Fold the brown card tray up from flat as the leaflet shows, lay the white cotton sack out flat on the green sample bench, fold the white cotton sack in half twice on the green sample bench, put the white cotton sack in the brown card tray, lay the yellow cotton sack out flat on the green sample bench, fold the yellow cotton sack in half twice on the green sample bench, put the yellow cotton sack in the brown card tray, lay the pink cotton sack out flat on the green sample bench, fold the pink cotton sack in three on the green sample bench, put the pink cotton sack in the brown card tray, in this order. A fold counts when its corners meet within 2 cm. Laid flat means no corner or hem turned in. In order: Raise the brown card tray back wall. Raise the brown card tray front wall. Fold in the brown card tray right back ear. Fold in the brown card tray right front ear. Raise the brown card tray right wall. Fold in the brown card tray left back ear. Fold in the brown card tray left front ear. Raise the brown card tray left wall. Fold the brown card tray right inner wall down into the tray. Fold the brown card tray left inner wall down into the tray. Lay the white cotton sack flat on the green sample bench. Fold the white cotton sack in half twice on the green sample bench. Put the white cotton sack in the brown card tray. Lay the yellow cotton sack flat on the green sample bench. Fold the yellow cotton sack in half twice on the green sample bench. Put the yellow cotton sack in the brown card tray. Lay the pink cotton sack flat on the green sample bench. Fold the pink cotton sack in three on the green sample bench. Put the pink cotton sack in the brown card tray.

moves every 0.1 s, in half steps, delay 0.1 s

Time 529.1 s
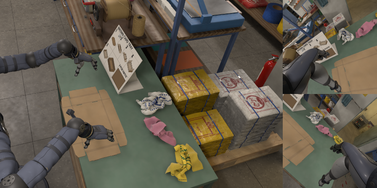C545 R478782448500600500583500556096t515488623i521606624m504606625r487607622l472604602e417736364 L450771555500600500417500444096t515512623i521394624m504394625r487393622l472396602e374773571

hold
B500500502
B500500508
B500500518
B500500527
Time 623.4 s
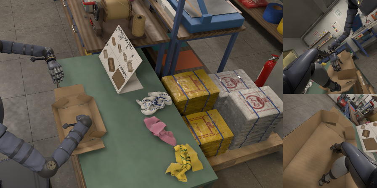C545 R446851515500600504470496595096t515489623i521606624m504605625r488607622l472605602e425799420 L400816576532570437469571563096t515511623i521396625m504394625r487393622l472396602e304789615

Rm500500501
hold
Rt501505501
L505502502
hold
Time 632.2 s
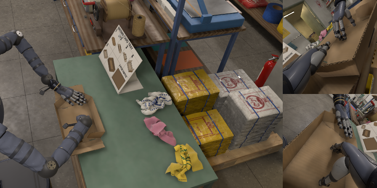C545 R446851515500600503470497595096t515489622i521606624m504607625r488607622l472605602e426799420 L424853563534593487412537532029t556397575i527359601m504346602r482355597l460378585e336774620

L505488497498498492500t499499500l500499500
L506476499496498488500t500500499
L505472504496498488500
L495476516497500490500t498499500l500500499
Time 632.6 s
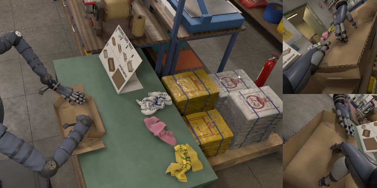C545 R446851515500600503470497595096t515489622i521606624m504607625r488607622l472605602e426799420 L425850562539591486414542530029t557397574i527359601m504346602r482355597l460377585e333775621

L490480521497502490500t498499501l499499498
Rm498502501 L489486519496502493500t499500501l500500499
Rt503504500 L494492514
Lt499500500l500501501
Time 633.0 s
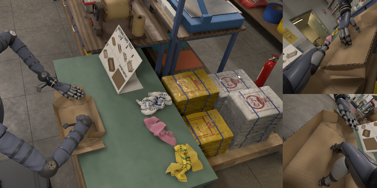C545 R446851515500600503470497595096t515489622i521606624m504607625r488607622l472605602e425799420 L422845565545588484418548530029t556396574i527359600m504346602r482355597l460376584e325776622

Rt503503500
Rt503503501
Rm499501501
hold
Rm499501501
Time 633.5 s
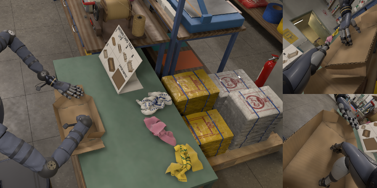C545 R446851515500600504470497595096t516488622i521606624m504606625r488607622l472605602e425799420 L422844566545588483418548530029t555396575i527359600m504346602r482355597l460377585e324776622

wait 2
L502504508
L499508516501500502500
L498516519502500504500
L499522516
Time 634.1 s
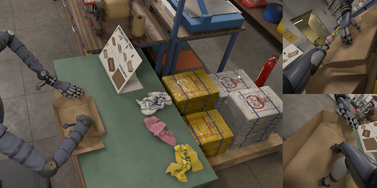C545 R446851515500600503470497595096t516488622i521606624m504606625r488607622l472605602e425799420 L421845568545588484417548530029t555396575i527359600m504346602r482355597l460377585e323776622

L500528509500500504500
L503530501501500506500
L510526493501500506500
L513520486503500505500
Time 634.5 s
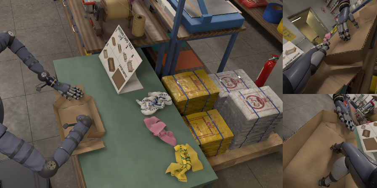C545 R446851515500600503470497595096t516488622i521606624m504606625r488607622l472605602e425799420 L421850569542589484416545530029t555396574i527359600m504346602r482355597l460377585e323777621

L512518480504500507500t499499500i499500500
L513516478502500508500
L512514480503500505500t501500500
L508514485502500504500i500500499l501500501
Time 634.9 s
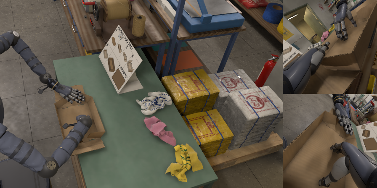C545 R446851515500600503470497595096t516488622i521606624m504606625r488607622l472605602e425799420 L423853565538591486414540531027t554395574i526360602m504346602r483355597l459378585e331776621

Rm498501500 L505512488
L503512492501502502500t500500499r499500501
Lt501500500i501498497l504500500
L503512496t503501500i501494493r498501502l504500501
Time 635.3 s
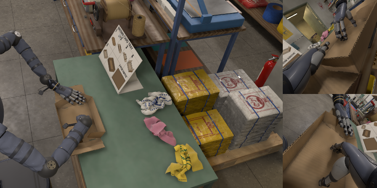C545 R446851515500600503470497595096t515488622i521606624m504606625r488607622l472605602e426799420 L423853564537592486413540530026t553395574i526363604m504346602r483354596l457377585e333775621

Ll505500500
Rm499501501 Lt503501500r498501501l505499499
Lt503501500r498502502l506499499
Rm499501502 Lt501501500
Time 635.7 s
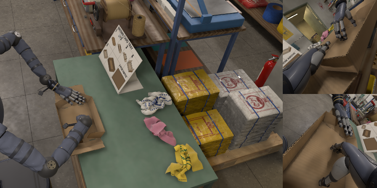C545 R446851515500600503470497595096t515488622i521606624m504607625r488607622l472605602e426799420 L423853563538592487414540530028t557396574i526360601m504346602r483354597l457379587e333776620

Lr497501500l506498498
Lr497501501l507498498
Ll507498497
Ll508498497
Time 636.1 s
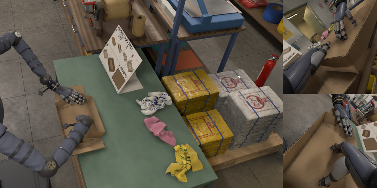C545 R446851515500600503470497595096t515488622i521606624m504606625r488607622l472605602e425799420 L423853563538592487413540530029t557397574i526359601m504346602r483355598l458379587e333776620

Lr497501501l508497496
Ll509497496
Ll509497495
Lt500500501r496501500l509496494
Ll510495493
Ll510495492
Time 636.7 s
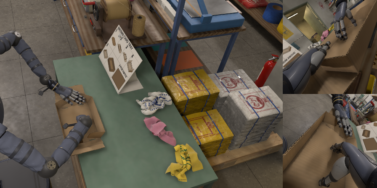C545 R446851515500600504470497595096t516488622i521606624m504606626r488607622l472605602e425799420 L423853564538592487413540530029t557397574i526359601m504346602r483356598l458378586e333776620

Lt498499500r496501501l510495491
Lr496502502l510494491
Lt499500500r496502502l511494491
Rm499501500 Lt499499500l511494489
